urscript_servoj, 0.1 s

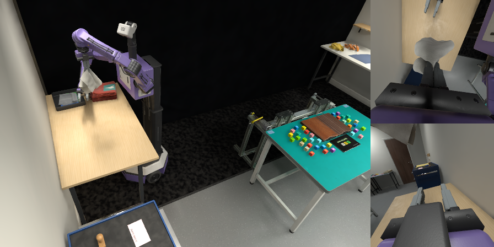R joints 83 61 69 120 59 -28 -153, 464 -24 1075, 31 95 3, 95 -31 0, 44. L joints 150 26 68 71 75 152 -115, 437 152 1408, 0 1 -100, -99 11 0, 6. Torso joints 809. Base. Camera 795 1629 2219, -48 -59 -65, -81 57 8
servoj([1.4461, 1.0566, 1.2128, 2.0938, 1.0317, -0.4922, -2.6758]) # right
rq_move(136) # right
servoj([2.6211, 0.4510, 1.1915, 1.2421, 1.3024, 2.6572, -2.0008]) # left
rq_move(239) # left
set_torso([0.809])
set_base([0.000, 0.000, 0.0000])

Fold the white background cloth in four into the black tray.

servoj([1.4422, 1.0524, 1.2060, 2.0824, 1.0239, -0.5234, -2.6609]) # right
rq_move(142) # right
servoj([2.6091, 0.4590, 1.2118, 1.2589, 1.2990, 2.6504, -1.9148]) # left
rq_move(255) # left
